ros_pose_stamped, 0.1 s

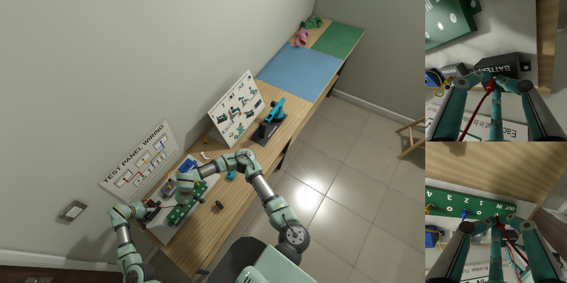R 525 -76 954, 5 25 -97, 19 95 26, 9, tips 0 -8 147, 13 7 148, -12 6 149. L 685 66 892, 6 -34 -94, -24 91 -35, 16, tips 0 8 147, 18 -8 148, -18 -9 148. Base. Camera 122 7 2069, 40 -35 -85, -76 -64 -10
right_pose: {position: {x: 0.5247, y: -0.0759, z: 0.9544}, orientation: {x: 0.097, y: 0.987, z: 0.129, w: 0.015}}
right_gripper: {position: 0.0085}
right_thumb: {thumb_x: 0.0000, thumb_y: -0.0081, thumb_z: 0.1468}
right_index: {index_x: 0.0133, index_y: 0.0066, index_z: 0.1481}
right_middle: {middle_x: -0.0122, middle_y: 0.0064, middle_z: 0.1494}
left_pose: {position: {x: 0.6855, y: 0.0657, z: 0.8925}, orientation: {x: -0.126, y: 0.976, z: -0.176, w: 0.007}}
left_gripper: {position: 0.0162}
left_thumb: {thumb_x: 0.0000, thumb_y: 0.0076, thumb_z: 0.1465}
left_index: {index_x: 0.0182, index_y: -0.0083, index_z: 0.1480}
left_middle: {middle_x: -0.0185, middle_y: -0.0095, middle_z: 0.1476}
base: {forward: 0.0000, left: 0.0000, turn_left: 0.000}

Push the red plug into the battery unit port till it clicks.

right_pose: {position: {x: 0.5247, y: -0.0760, z: 0.9545}, orientation: {x: 0.097, y: 0.987, z: 0.129, w: 0.015}}
right_gripper: {position: 0.0002}
right_index: {index_x: 0.0089, index_y: 0.0060, index_z: 0.1465}
right_middle: {middle_x: -0.0074, middle_y: 0.0053, middle_z: 0.1470}
left_pose: {position: {x: 0.6855, y: 0.0659, z: 0.8924}, orientation: {x: -0.126, y: 0.976, z: -0.176, w: 0.007}}
left_gripper: {position: 0.0172}
left_thumb: {thumb_x: 0.0000, thumb_y: 0.0176, thumb_z: 0.1465}
left_index: {index_x: 0.0142, index_y: -0.0083, index_z: 0.1470}
left_middle: {middle_x: -0.0145, middle_y: -0.0085, middle_z: 0.1466}
base: {forward: 0.0000, left: 0.0001, turn_left: 0.000}
